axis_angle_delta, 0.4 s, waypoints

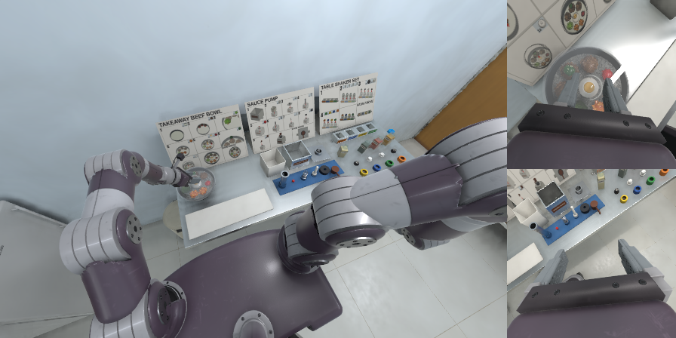R 103 -492 301, 58 -32 -75, -48 -88 1, 94. L 557 56 113, 29 -50 -82, -86 -50 0, 45. Base. Camera 7 -29 885, 52 -21 -83, -38 -92 0

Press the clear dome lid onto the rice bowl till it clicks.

right position: -0.1 0.0 0.0; rotation: -0.75 -0.67 0.01 0.1
left position: 0.0 0.1 -0.5; rotation: 0.18 0.00 0.98 0.1; gripper: 3.9
base: 0.0 0.0 0.0
